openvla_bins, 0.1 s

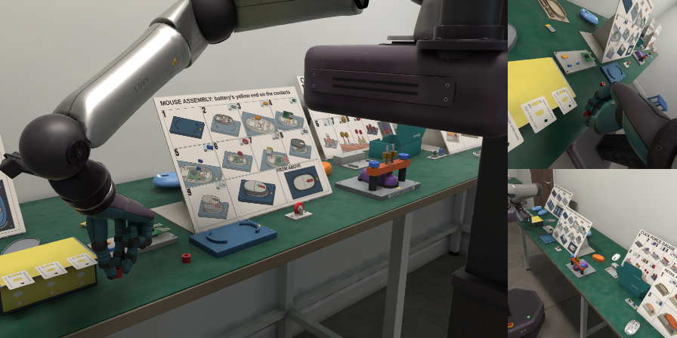R -205 145 711, -1 97 26, 36 -24 90, 8, tips 16 34 124, 24 57 125, 7 55 126, -10 42 58, -22 41 53. Base. Camera 1187, 1 -96 -27

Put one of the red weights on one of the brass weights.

141 117 138 128 122 126 0 128 128 128 128 128 128 128 128 128 128 128 128 128 128 128 128 128 128
